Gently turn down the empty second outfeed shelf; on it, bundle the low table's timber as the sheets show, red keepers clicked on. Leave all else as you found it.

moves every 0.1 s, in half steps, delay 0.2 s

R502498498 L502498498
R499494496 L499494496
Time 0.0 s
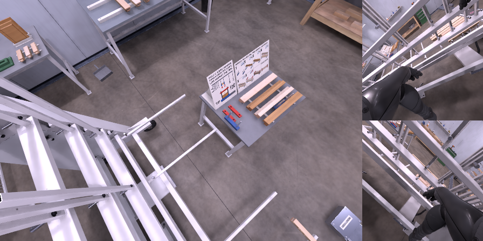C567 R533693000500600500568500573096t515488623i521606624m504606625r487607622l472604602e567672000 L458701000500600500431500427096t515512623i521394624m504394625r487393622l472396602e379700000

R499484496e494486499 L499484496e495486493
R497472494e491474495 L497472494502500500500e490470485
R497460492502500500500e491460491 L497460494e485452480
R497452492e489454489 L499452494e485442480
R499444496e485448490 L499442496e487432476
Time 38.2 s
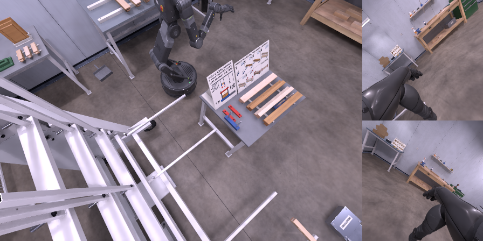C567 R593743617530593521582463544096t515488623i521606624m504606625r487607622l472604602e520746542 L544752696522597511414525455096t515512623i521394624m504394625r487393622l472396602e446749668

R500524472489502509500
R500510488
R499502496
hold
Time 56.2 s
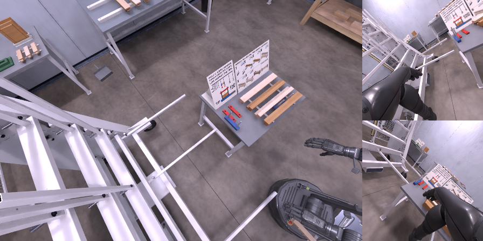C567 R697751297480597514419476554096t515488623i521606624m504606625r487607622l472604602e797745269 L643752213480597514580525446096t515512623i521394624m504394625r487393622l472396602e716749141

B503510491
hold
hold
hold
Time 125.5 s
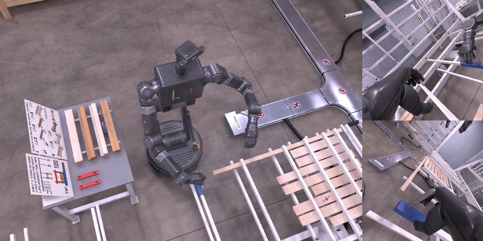C562 R556999403512599498594490533047t515516624i523577625m507577625r490540566l478540558e479946451 L630944451497594466512534593060t515491624i521416625m504416625r488415622l473413609e634942558

R481384493502506499500t500503500i500497500m499497500
R444414480504522498500t500504500i500498500m499498500
R402452466505540497500t501513498i500493499m499494498r500500498l501500498
R377482459505552496500t500502500i500498500m500499500r500500499l501500500
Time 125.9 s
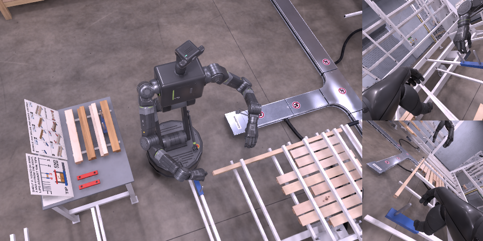C562 R555976402512599498594489531046t515516624i523577625m507577625r490540566l478539559e474943447 L630944451497594466512534593060t515491624i521416625m504416625r488415622l473413609e634942558

R372490458504554494500t500509499i500494499m500495499r500500498l501500499
R376494466504554494500t499495501i500502500m500502501r500500501l500500501e412524543
R375494470504554494500
R374494475502554495500
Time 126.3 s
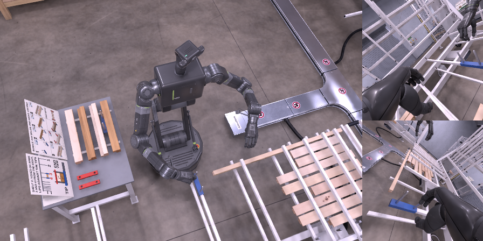C562 R534969395514599496599486501033t515524624i523572625m506573625r490540565l479539559e457946451 L630944451497594466512534593060t515491624i521416625m504416625r488415622l473413609e634942558

R375494479502550495500
R395496488503542496500
R418498494501532497500
R455500499499520498500
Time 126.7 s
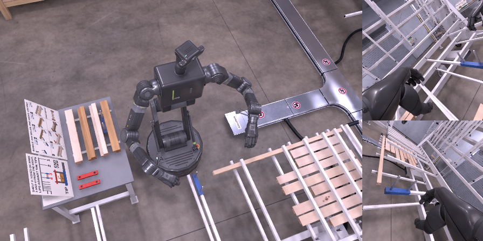C562 R507968390517598492591482462039t515520624i523574625m506575625r490540566l479539559e437950463 L630944451497594466512534593060t515491624i521416625m504416625r488415622l473413609e634942558

R479500499
hold
hold
hold
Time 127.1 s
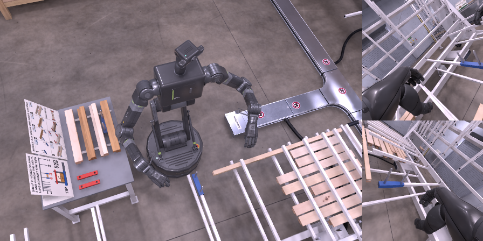C562 R499968389517598490585481452040t515520624i523574625m506575625r490540566l479539559e433950467 L630944451497594466512534593060t515491624i521416625m504416625r488415622l473413609e634942558

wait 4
R500500500
hold
hold
B498499498
B492497491
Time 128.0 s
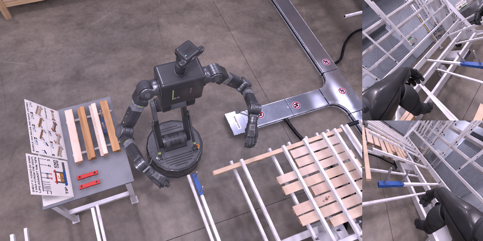C562 R499968389516598490586481452040t515520624i523574625m506575625r490540566l479539559e434950467 L630944451497594466512534593060t515491624i521416625m504416625r488415622l473413609e634942558

B483493481
B474490471
B465486462
B457484454
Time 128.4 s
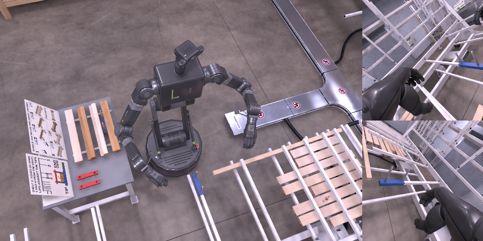C562 R494968392516598490584482450040t515520624i523574625m506575625r490540566l479539559e430950472 L626944450496594466514534593060t515491624i521416625m504416625r488415622l473413609e633942558

B450481446
B445480439
B439478433
B436478430
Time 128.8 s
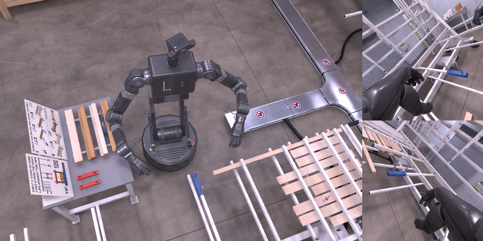C562 R459968415514598488576481437040t515520624i523574625m506575625r490540566l479539559e406950508 L599944452491594467528534590060t515491624i521416625m504416625r488415622l473413609e621942558

B433477427
B433477427
B432476427
R504498498 B433476427
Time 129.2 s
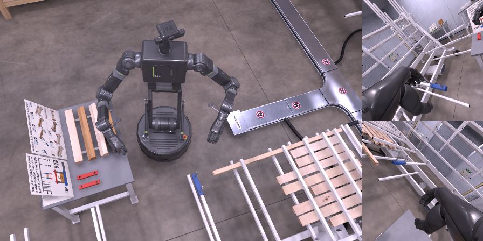C562 R425968448512598485563481425040t515520624i523574625m506575625r490540566l479539559e391950543 L569944459485594469544534583060t515491624i521416625m504416625r488415622l473413609e612942559

B436478430
B442480436
B447481442
B453482449
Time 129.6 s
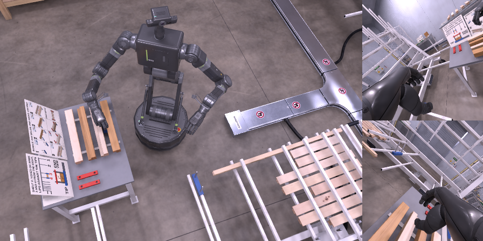C562 R393968493509598483546481413040t515520624i523574625m506575625r490540566l479539559e380950593 L536943475479594473560534572060t515491624i521416625m504416625r488415622l473413609e599942563

B460485457
B469488466
B478491475
B487495485
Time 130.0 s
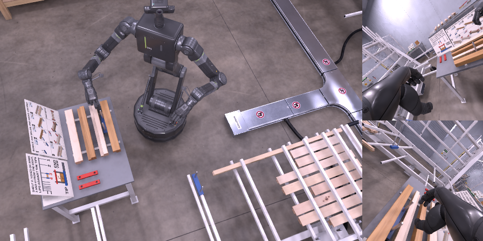C562 R375968534506598481531481407040t515520624i523574625m506575625r490540566l479539559e379950637 L514943492475594476571534561060t515491624i521416625m504416625r488415622l473413609e589942568

hold
hold
hold
hold
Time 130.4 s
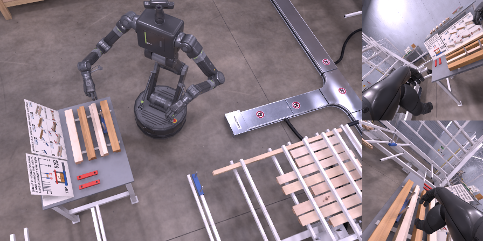C562 R372968543505598481527481406040t515520624i523574625m506575625r490540566l479539559e380950643 L509943496474594477574534558060t515491624i521416625m504416625r488415622l473413609e587942569

hold
R510530480
R522564452
R533588434
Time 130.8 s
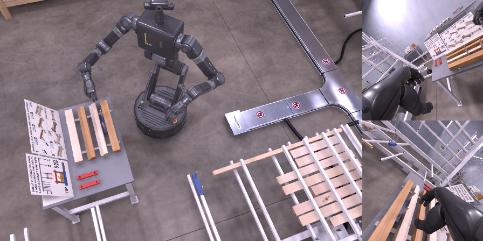C562 R373968542505598482528481406040t515520624i523574625m506575625r490540566l479539559e381950643 L509944495474594478574534558060t515491624i521416625m504416625r488415622l473413609e588942569

R532584436500502500500
R523558456
R511526481
hold
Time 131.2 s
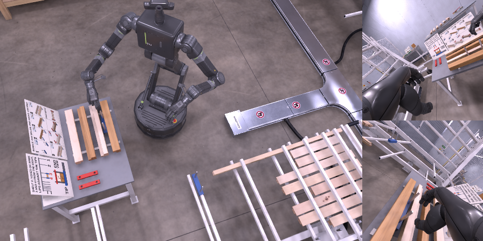C562 R378984530506598482527481406040t515520624i523574625m506575625r490540566l479539559e387954634 L509944495474594478574534559060t515491624i521416625m504416625r488415622l473413609e588942569

R499500503
hold
hold
hold
